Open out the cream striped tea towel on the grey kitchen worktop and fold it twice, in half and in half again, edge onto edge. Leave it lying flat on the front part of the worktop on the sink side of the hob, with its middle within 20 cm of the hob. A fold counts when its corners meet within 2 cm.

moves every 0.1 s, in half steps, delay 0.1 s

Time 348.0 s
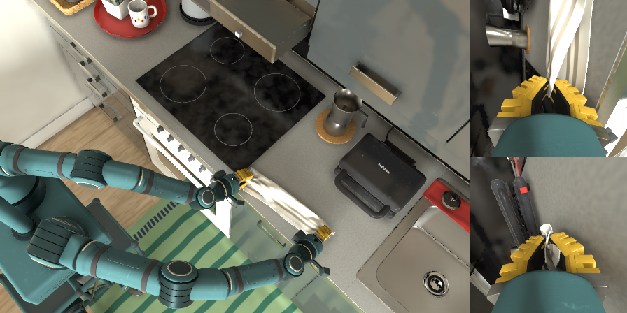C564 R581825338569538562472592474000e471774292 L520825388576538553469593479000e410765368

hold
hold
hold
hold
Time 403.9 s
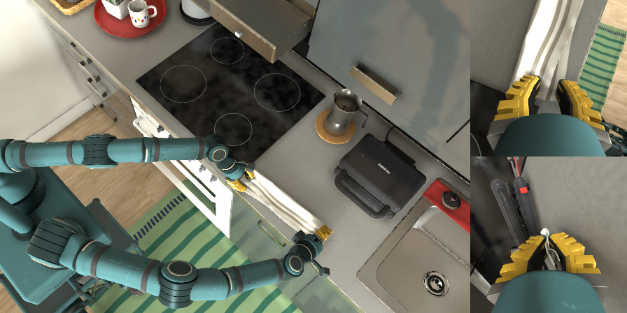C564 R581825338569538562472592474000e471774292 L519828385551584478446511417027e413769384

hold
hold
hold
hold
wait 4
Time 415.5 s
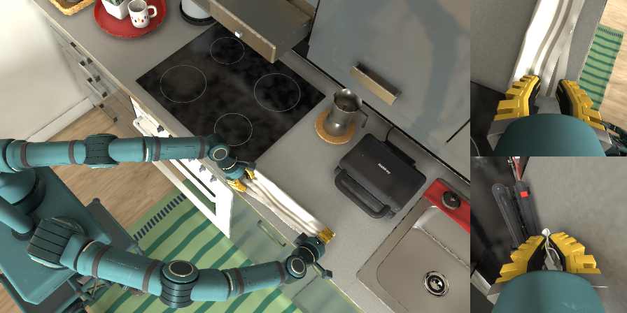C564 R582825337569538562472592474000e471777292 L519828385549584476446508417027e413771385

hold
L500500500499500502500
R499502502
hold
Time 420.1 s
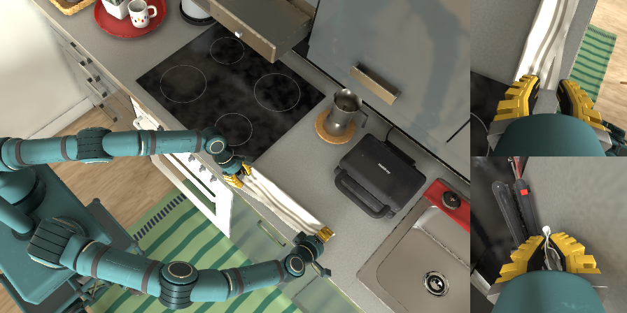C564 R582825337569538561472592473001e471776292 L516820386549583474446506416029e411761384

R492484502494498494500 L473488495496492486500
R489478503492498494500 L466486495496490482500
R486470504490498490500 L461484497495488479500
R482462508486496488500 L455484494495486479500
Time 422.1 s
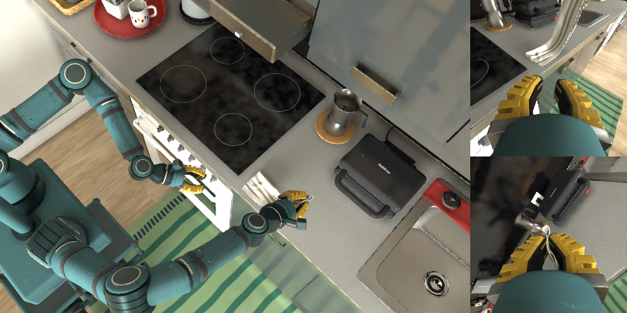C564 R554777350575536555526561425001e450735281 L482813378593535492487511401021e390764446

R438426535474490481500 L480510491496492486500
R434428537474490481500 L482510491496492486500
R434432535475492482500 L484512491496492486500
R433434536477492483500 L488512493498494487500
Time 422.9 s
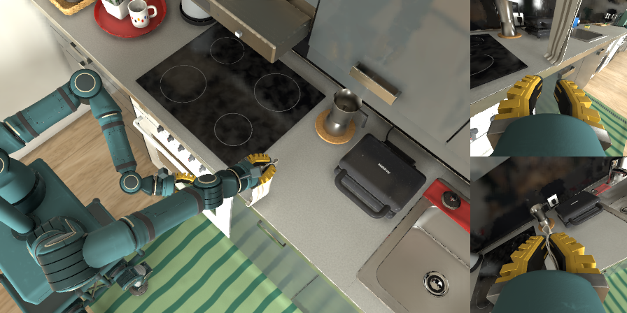C564 R527750364578535551546524414001e424708292 L476816375598519500499508400021e392777446

R473480517494498494500 L496504498499498497500
R480486512495498497500
R480488512495498497500 L498504499499500497500
R479486514493498496500 L498502499499498497500
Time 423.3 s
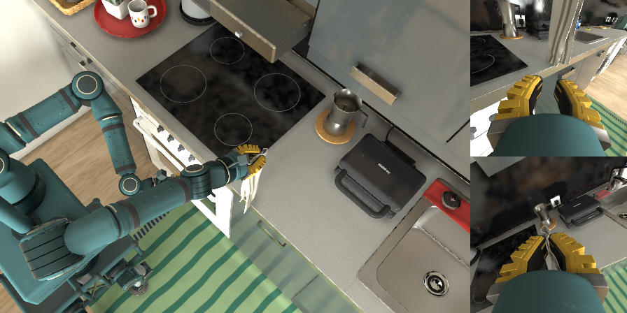C564 R521746368579535551548517414001e417703297 L475817375599517502500507400021e393779446

R477486513494498494500
R474484515494498494500 L499502497501498498500
R467480519492496494500 L498502499499498497500
R465480520491496495500 L497502501
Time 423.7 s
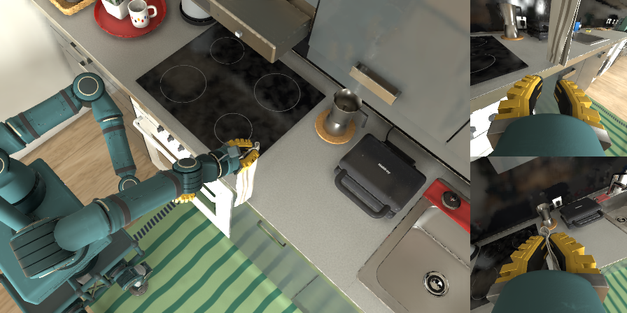C564 R516743371579534551550511414001e413702298 L475818374599515503502507400021e393780445

R464482521491498495500 L498502499
R466484520491498495500 L498502499501500498500
R469486520493498496500
R475490516495498497500
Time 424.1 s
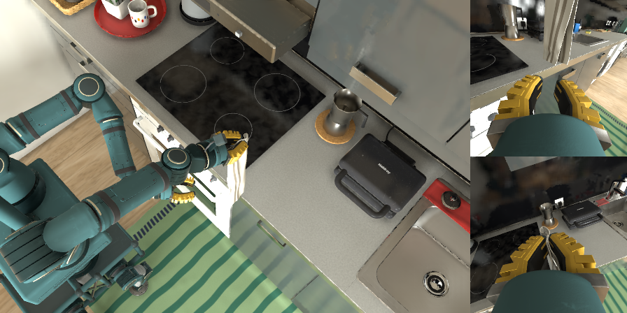C564 R509739375579534550552504415000e410701296 L474818374599514503502507400021e394781445

R480494512497498496500
R485496510497498496500
R489496508
R493498505498500499500
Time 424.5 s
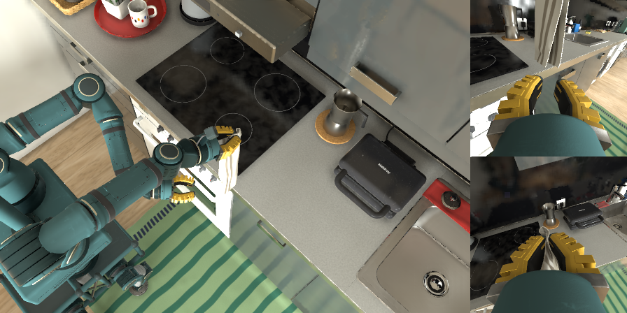C564 R505738377580534550553501415000e409701294 L474818374599514503502507400021e394781445

hold
hold
hold
R500500500
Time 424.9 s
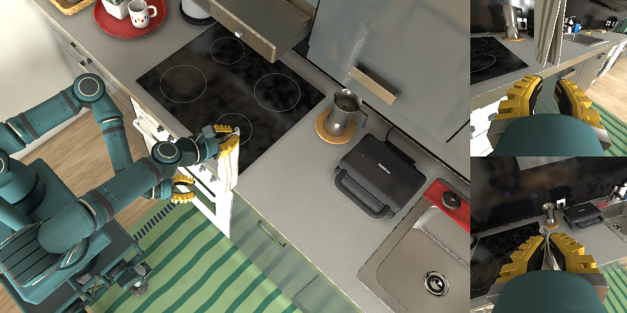C564 R504737378580534550553500415000e408701294 L474818374599514503502507400021e394781445

hold
hold
hold
hold
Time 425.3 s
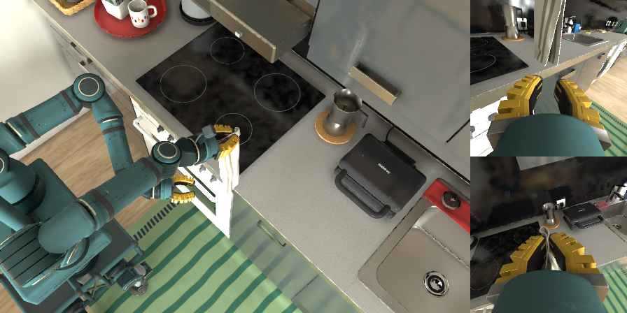C564 R504737378580534550553500415000e408701294 L474818374599514503502507400021e394781445

hold
hold
hold
hold
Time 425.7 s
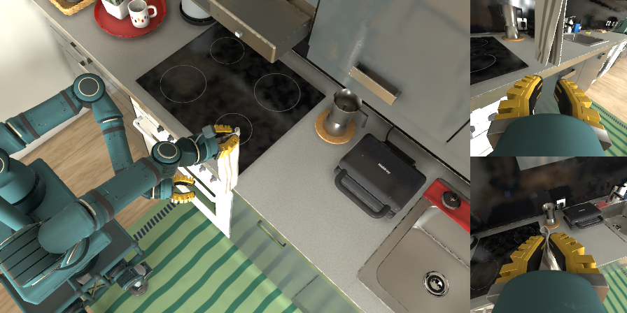C564 R504737378580534550553500415000e408701294 L474818374599514503502507400021e394781445

hold
hold
hold
hold
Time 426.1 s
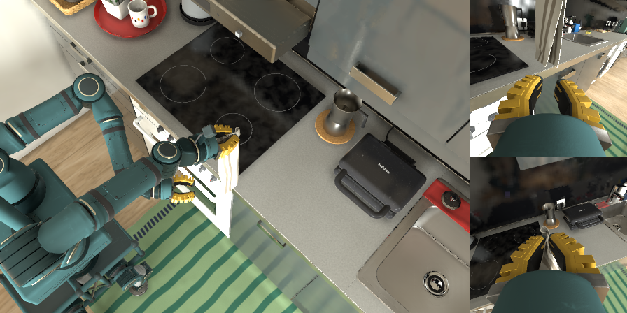C564 R504737378580534550553500415000e408701294 L474818374599514503502507400021e394781445

hold
hold
hold
hold
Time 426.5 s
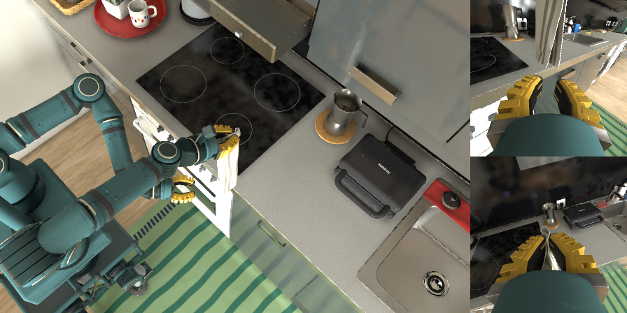C564 R504737378580534550553500415000e408701294 L474818374599514503502507400021e394781445

hold
hold
hold
hold
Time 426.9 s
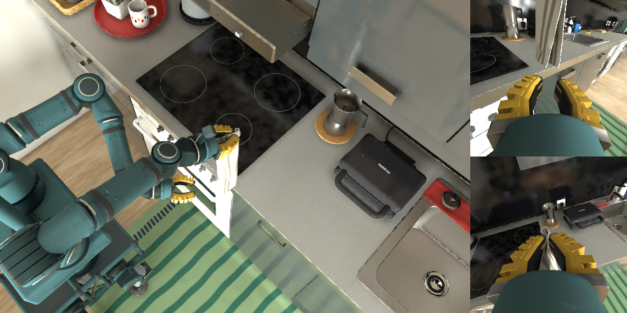C564 R504737378580534550553500415000e408701294 L474818374599514503502507400021e394781445

hold
hold
hold
hold
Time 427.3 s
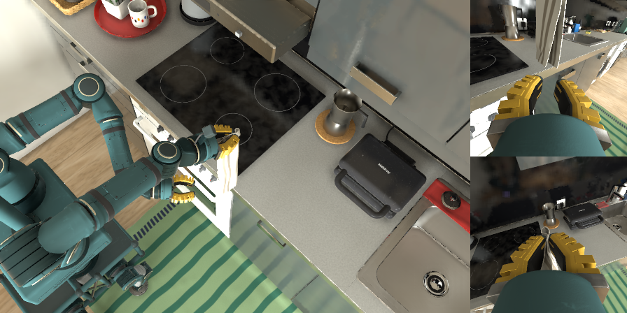C564 R504737378580534550553500415000e408701294 L474818374599514503502507400021e394781445

hold
hold
hold
hold
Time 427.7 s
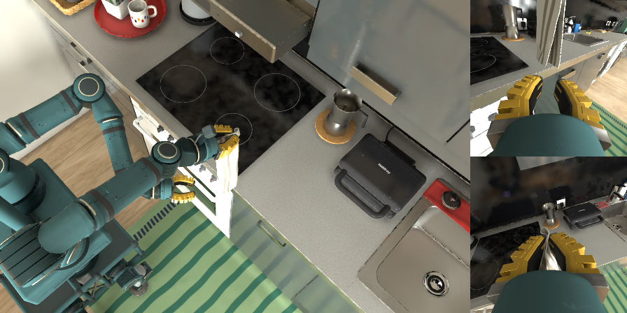C564 R504737378580534550553500415001e408701294 L474818374599514503502507400021e394781445

hold
hold
hold
hold
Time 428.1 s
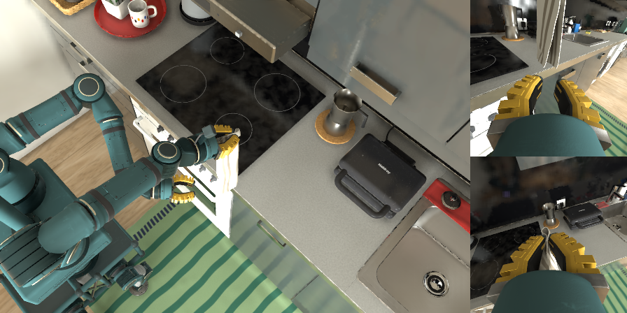C564 R504737378580534550553500415001e408701294 L474818374599514503502507400021e394781445

hold
hold
hold
hold
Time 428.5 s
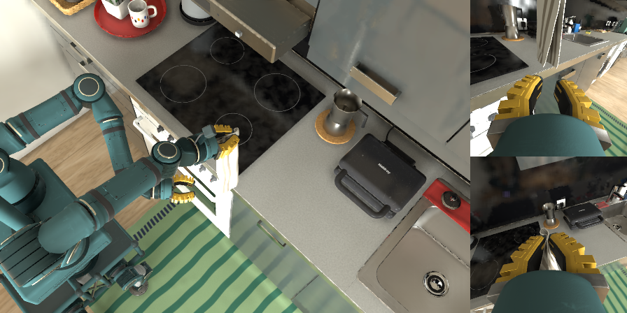C564 R504737378580534550553500415001e408701294 L474818374599514503502507400021e394781445

hold
hold
hold
hold
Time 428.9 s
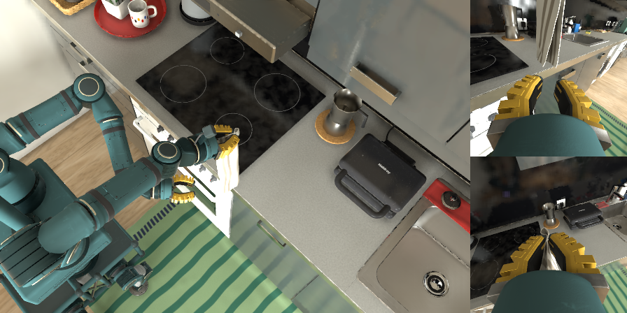C564 R504737378580534550553500415000e408701294 L474818374599514503502507400021e394781445

hold
hold
hold
hold
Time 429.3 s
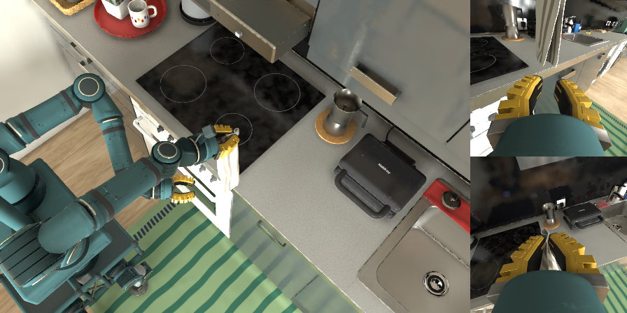C564 R504737378580534550553500415001e408701294 L474818374599514503502507400021e394781445

hold
hold
hold
hold
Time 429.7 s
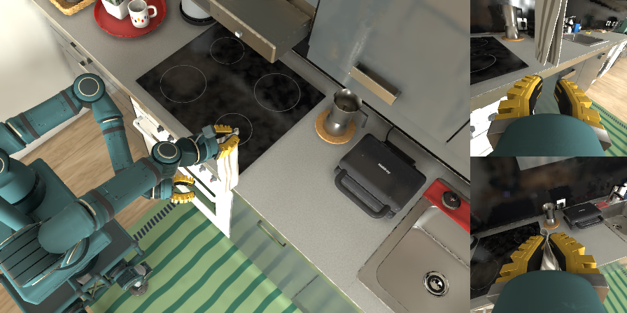C564 R504737378580534550553500415001e408701294 L474818374599514503502507400021e394781445

hold
hold
hold
hold
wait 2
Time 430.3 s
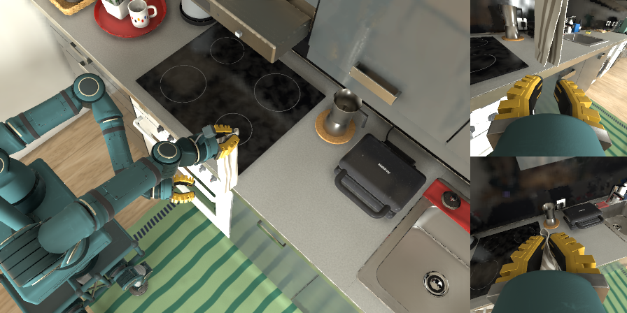C564 R504737378580534550553500415001e408701294 L474818374599514503502507400021e394781445

hold
hold
hold
hold
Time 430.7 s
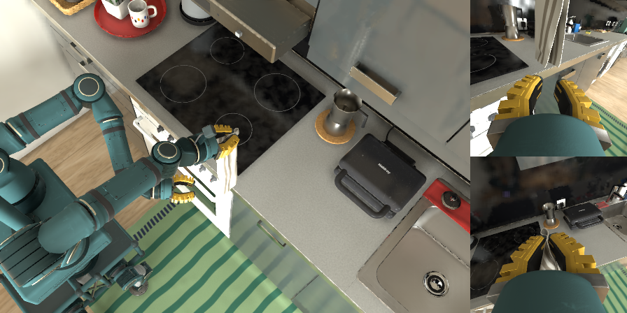C564 R504737378580534550553500415001e408701294 L474818374599514503502507400021e394781445

hold
hold
hold
hold
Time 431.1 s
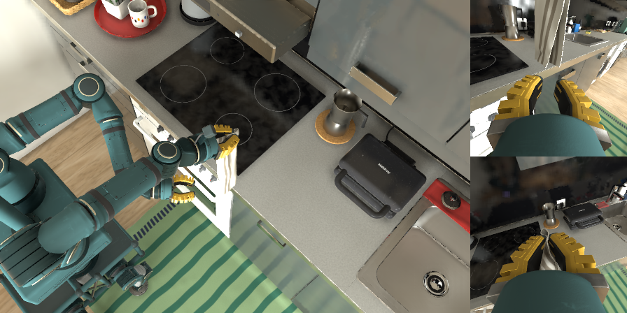C564 R504737378580534550553500415000e408701294 L474818374599514503502507400021e394781445

hold
hold
hold
hold
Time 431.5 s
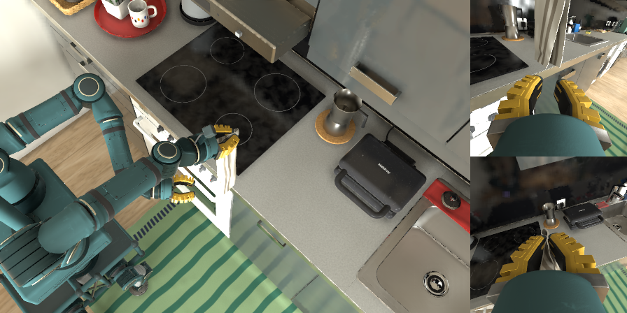C564 R504737378580534550553500415000e408701294 L474818374599514503502507400021e394781445

hold
hold
hold
hold
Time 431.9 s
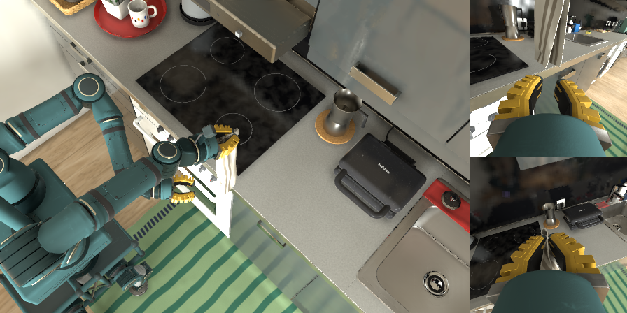C564 R504737378580534550553500415000e408701294 L474818374599514503502507400021e394781445

hold
hold
hold
hold
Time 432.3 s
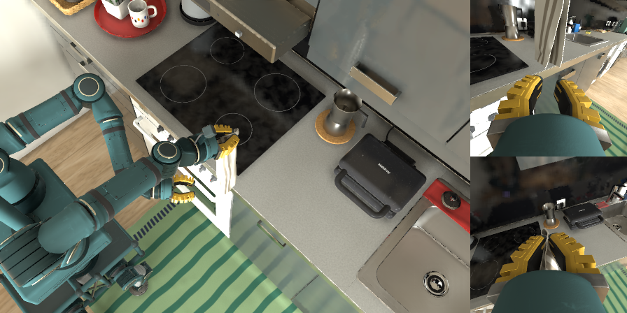C564 R504737378580534550553500415000e408701294 L474818374599514503502507400021e394781445

hold
hold
hold
hold
hold
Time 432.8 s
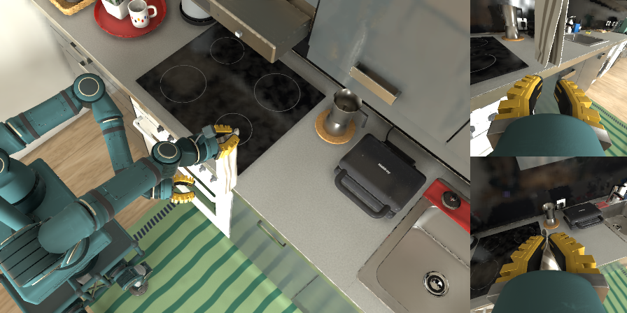C564 R504737378580534550553500415000e408701294 L474818374599514503502507400021e394781445

hold
hold
hold
hold
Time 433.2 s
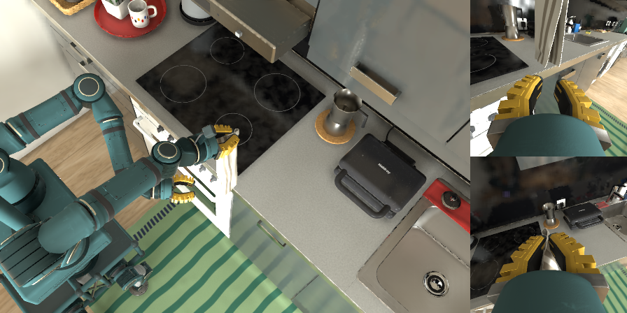C564 R504737378580534550553500415000e408701294 L474818374599514503502507400021e394781445

hold
hold
hold
hold
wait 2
